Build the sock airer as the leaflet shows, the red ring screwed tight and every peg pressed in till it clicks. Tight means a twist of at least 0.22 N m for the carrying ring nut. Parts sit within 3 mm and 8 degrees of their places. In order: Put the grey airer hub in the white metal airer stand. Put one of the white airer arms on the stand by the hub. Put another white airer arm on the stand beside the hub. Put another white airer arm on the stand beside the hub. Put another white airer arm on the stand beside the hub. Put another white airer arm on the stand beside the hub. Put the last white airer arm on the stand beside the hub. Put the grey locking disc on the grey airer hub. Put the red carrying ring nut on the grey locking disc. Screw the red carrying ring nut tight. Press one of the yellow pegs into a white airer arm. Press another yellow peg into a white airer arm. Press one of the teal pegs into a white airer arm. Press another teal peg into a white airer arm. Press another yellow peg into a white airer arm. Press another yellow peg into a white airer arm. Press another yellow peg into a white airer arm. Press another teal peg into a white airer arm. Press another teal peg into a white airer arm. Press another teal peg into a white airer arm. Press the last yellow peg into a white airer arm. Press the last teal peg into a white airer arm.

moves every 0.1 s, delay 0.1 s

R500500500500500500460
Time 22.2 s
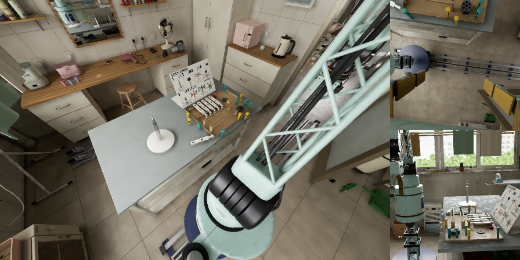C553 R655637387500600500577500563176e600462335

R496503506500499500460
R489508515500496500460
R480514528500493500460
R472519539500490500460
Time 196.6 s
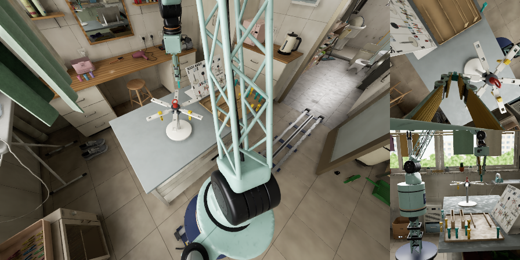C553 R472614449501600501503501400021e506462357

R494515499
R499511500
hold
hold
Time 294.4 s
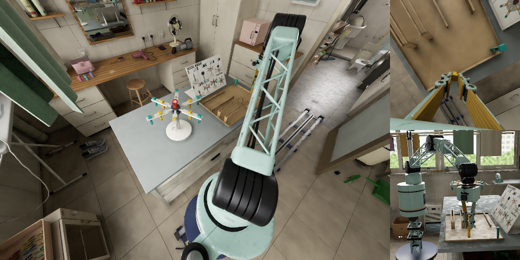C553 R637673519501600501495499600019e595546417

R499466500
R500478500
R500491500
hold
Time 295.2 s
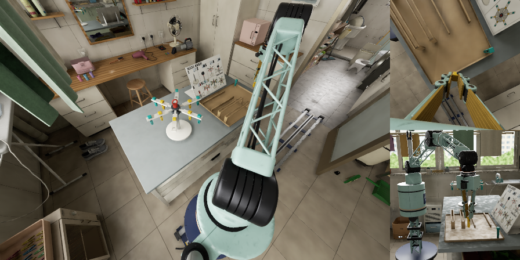C553 R637658519500600500495500600019e594539414

R477493488500506500500
R463487481500510499500
R453484476499513500500
R446484472499514501500
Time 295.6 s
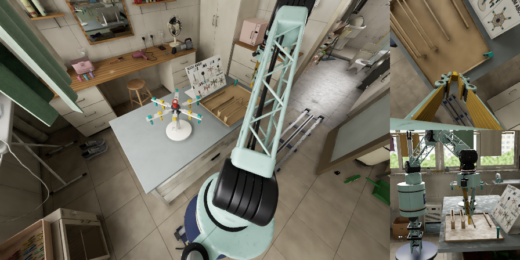C553 R630657515500600501502499600019e588527411

R445483471498514501500
R445483472498514501500
R445484472497515502500
R445484472497515502500
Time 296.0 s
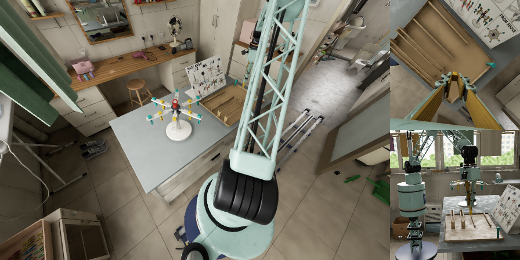C553 R604649501502600503526497596019e574504401

R445484473497514502500
R445484472497514502500
R445484472498515502500
R445484472498515502500
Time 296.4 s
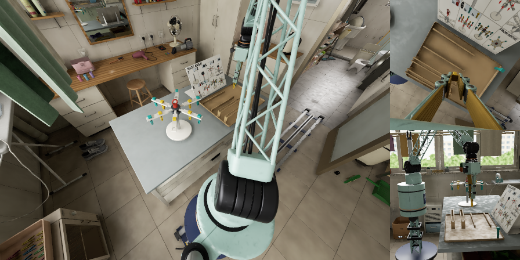C553 R580642489502600502548497588019e559489392

R445484473498515502500
R445484473497515502500
R445484472497514502500
R445484472498514502500
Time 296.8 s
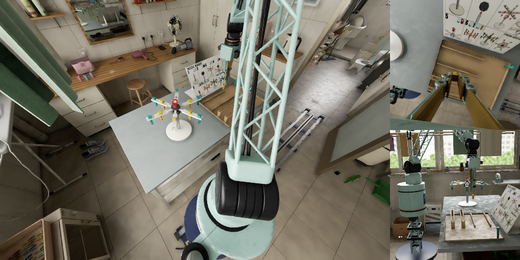C553 R555635476501600502567498574019e546477382

R445484472498515502500
R445484473497515502500
R445485473497514502500
R445485473498514501500
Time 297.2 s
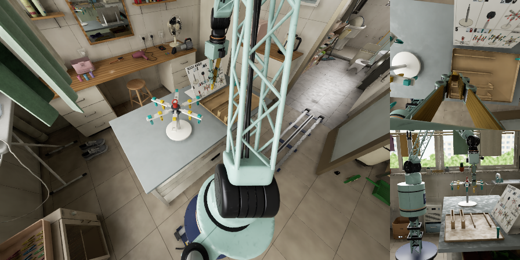C553 R534629464501600502580498559019e533468371

R444484473498515501500
R444483473498515502500
R445484473498515502500
R445484472498514502500
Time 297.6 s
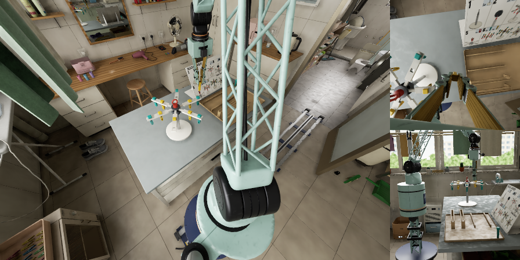C553 R506621450502600501593498537019e521462360

R444485474498514502500
R447485475498514502500
R452488477499513502500
R463496482499510502500
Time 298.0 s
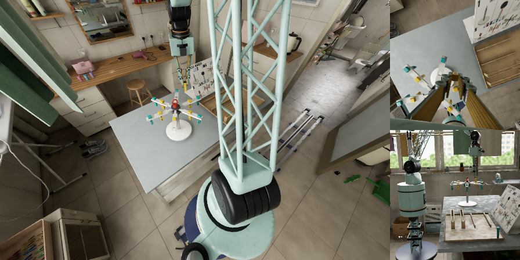C553 R483614438502600501599498515019e511457349

R474506488498507502500
R485513495498504503500
R494515499
R499510500
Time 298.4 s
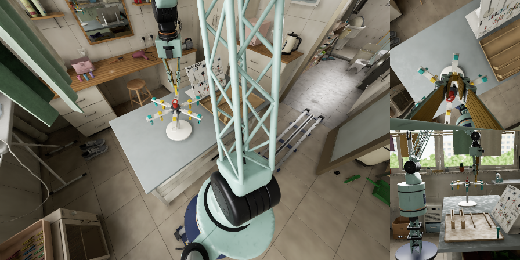C553 R470616431501600500600499504019e506457347

hold
R500499500
hold
hold
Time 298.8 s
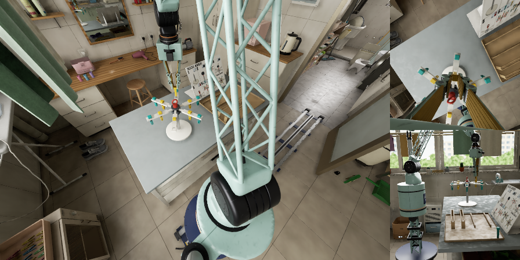C553 R470618431499600500600501504019e506458349

hold
R499504500500500499500
R499509501500499498500
R499510501
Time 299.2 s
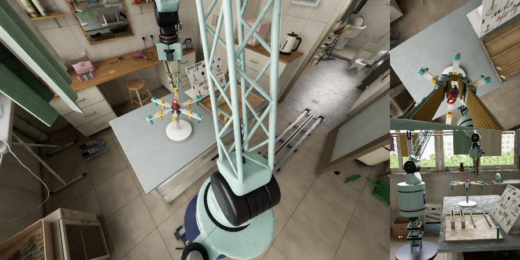C553 R470618431499600499600501504019e505458349

R500508500
R500504500
hold
R500500500
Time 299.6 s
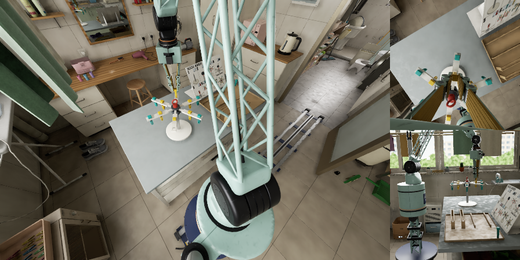C553 R470622432501600499600499505019e504459351

hold
R500501500
R500508500
R500516500
R500522500
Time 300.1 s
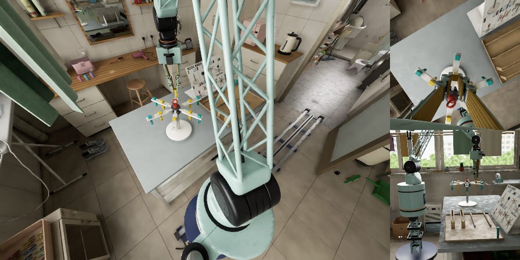C553 R470623432501600500600499505019e503460352

R500523500
R500520500
R500514500
R501510500
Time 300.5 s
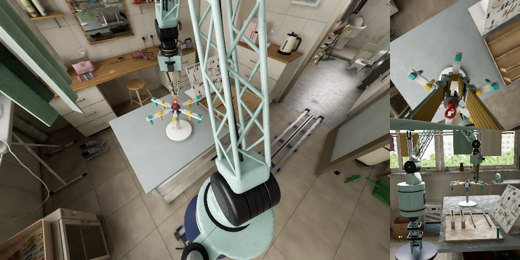C553 R470633432501600499600499505019e501464357

R500508500
R500505500
hold
hold
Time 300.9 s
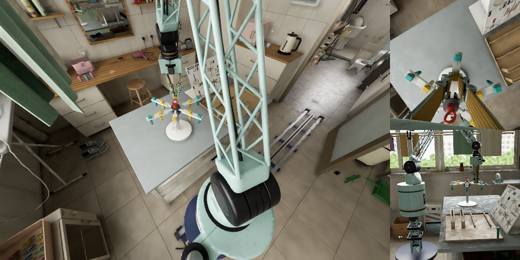C553 R470636432501600499600499505019e500465359

R500502500
R500501500501500500515
R500501500500500500512
R500501500
hold
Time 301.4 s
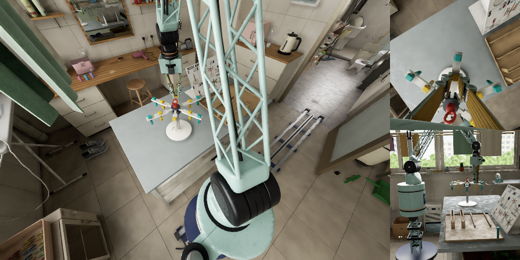C553 R470636432501600499600499505024e501465359

hold
hold
hold
hold
R501488501
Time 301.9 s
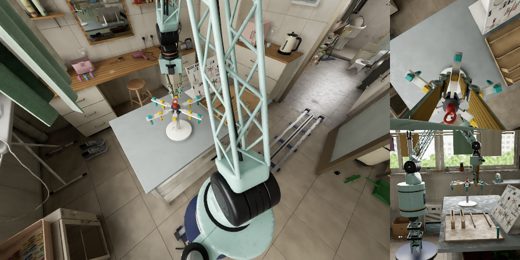C553 R470636432501600499600499505031e500465359

R504478504
R514479511500495500500
R523490521499489500503
R534501531497484500500
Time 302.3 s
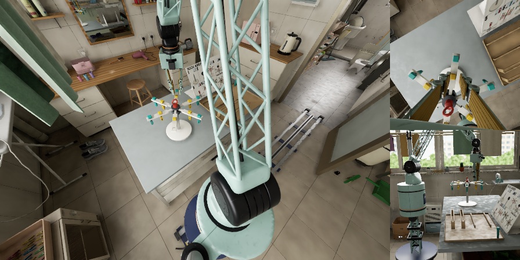C552 R473629434501600500600499508031e504462356

R543509537497481499500
R546514541498480499500
R547514541499479498500
R548514541499479498500
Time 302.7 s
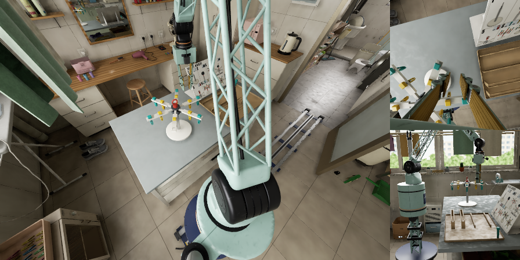C553 R490632449501600495594501535034e511469368

R547515541499480498500
R547515542500480497500
R547514542501479497500
R547514542501479497500
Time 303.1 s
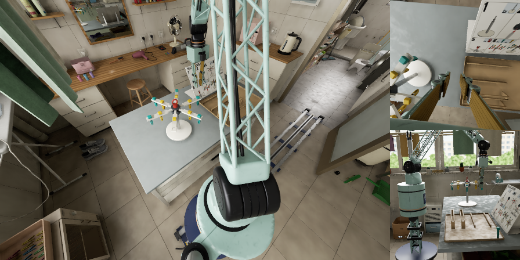C553 R510638468504600492578502562034e520479383

R548514541500479496500
R547514541501479496500
R546515542501480496500
R547514541501480496500
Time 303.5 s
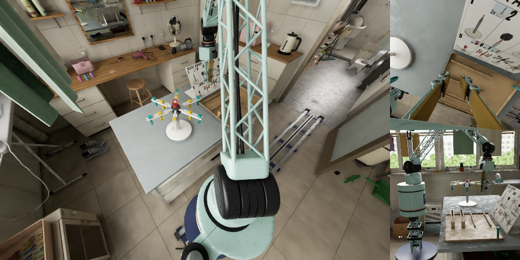C553 R531643486509599492554502584034e529492396

R547515542502479496500
R548514542502479496500
R548514542502479496500
R547515542503479496500
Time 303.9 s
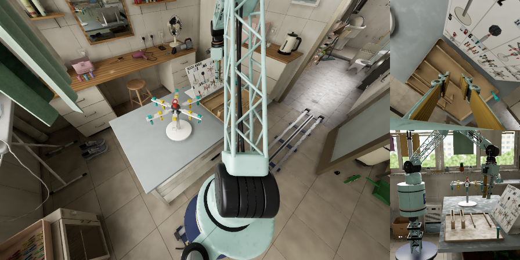C553 R552649505514599494525502597034e538506408

R547514542503479496500
R547514543503479496500
R547515543503479496500
R547515542504479496500
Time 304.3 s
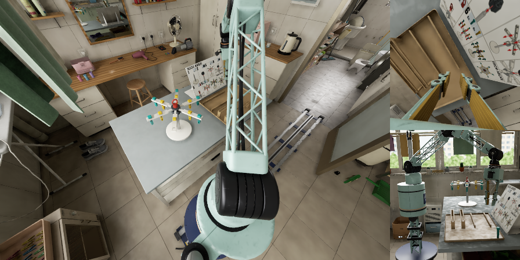C553 R572655523518598499493502600034e548522417

R547515542504479496500
R547515542504479496500
R545515541505480497500
R536518534505483497500
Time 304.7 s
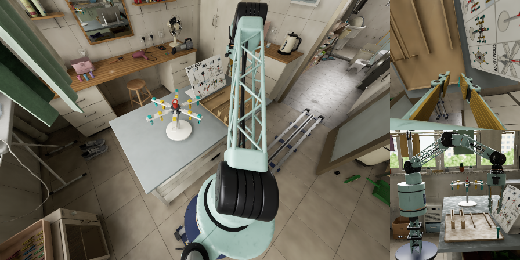C553 R590660539520598505466502594034e559542425

R527522525504487497500
R514522515
R506519507
R501510503
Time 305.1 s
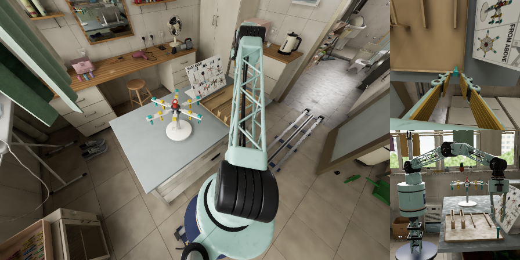C553 R604670552519597511446501584034e566560430

hold
R499499501502499499500
hold
hold
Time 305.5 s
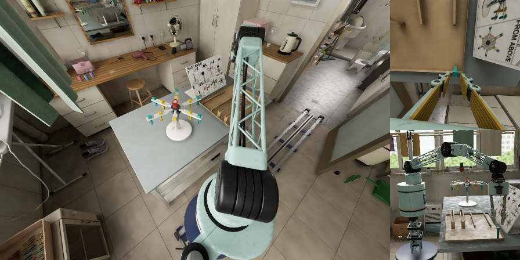C553 R605672553521597513446500584034e566559430

hold
hold
R501508499499501501500
R502515499
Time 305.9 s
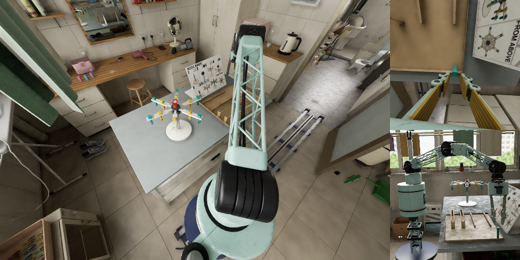C553 R605672553521597514445500584034e566558429

R502518500
R500512500
R500507500
hold
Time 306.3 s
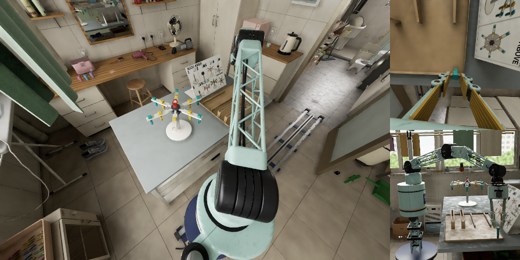C553 R605677553520597513446500584034e566563431

hold
R500499500500500500466
hold
hold
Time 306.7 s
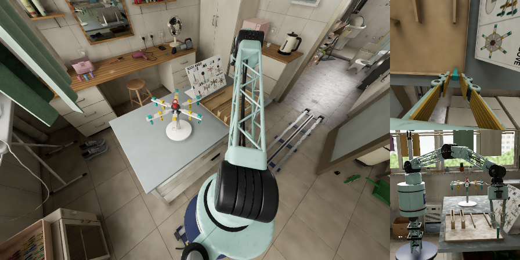C553 R605679553520597513446500584034e567563431

hold
hold
hold
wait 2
R500488500
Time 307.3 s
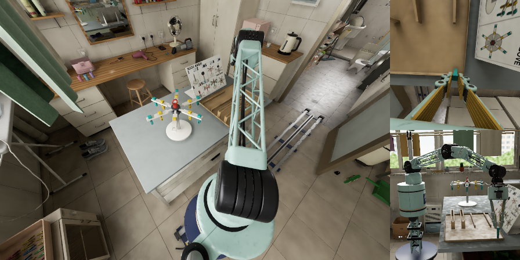C553 R605679553520597513446500584019e566563431

R500474500
R499460499
R500459500
R500466500
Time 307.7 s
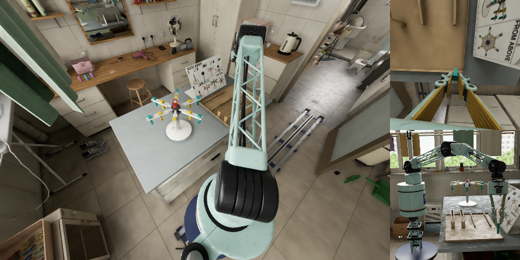C553 R605669553520597514446499584019e566557429

R500479500
R500491500
hold
hold
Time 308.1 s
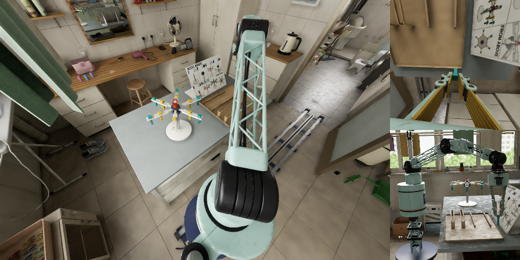C553 R605658553520597513446500584019e566553428

hold
R493494490500503500500
R486489479500507500500
R478480468500510500500
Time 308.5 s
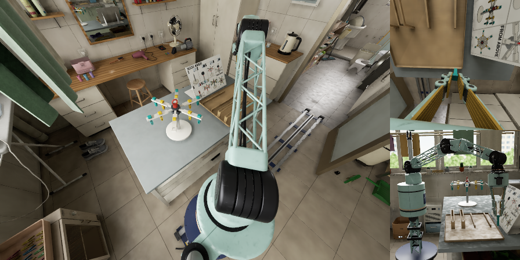C553 R604658551520597512447500585019e565550427

R473478462499512500500
R468476456498515500500
R466474453497516501500
R466474452496517501500
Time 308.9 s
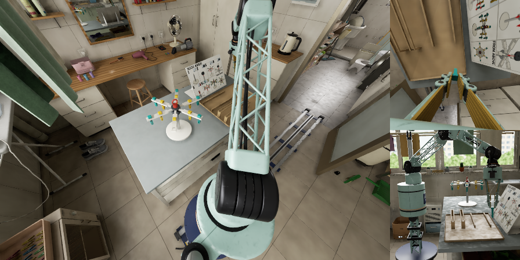C553 R593649535523596512464497593019e557523417

R466474451495517502500
R466474452495517501500
R466473452496517501500
R465474452496517501500
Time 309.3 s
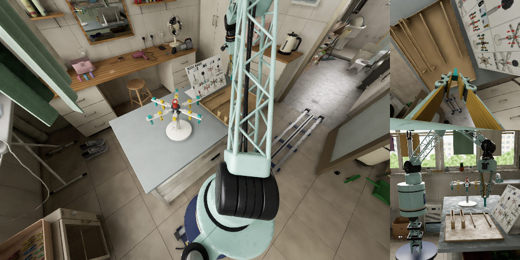C553 R578637513525597506487497599019e548501404

R465474451496517501500
R466475452496517501500
R465476452496517502500
R465478451496518502500
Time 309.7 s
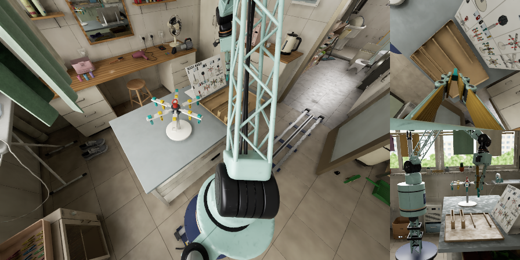C553 R563626492525597500512497599019e539485390

R464479450496518501500
R464481451496517501500
R463483450496517501500
R463486450497517502500
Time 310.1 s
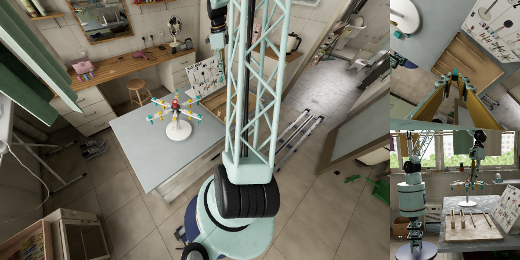C553 R547617469524597493537498593019e532472376

R463487449497517502500
R463489449496517502500
R462491449496518502500
R462493449497518502500
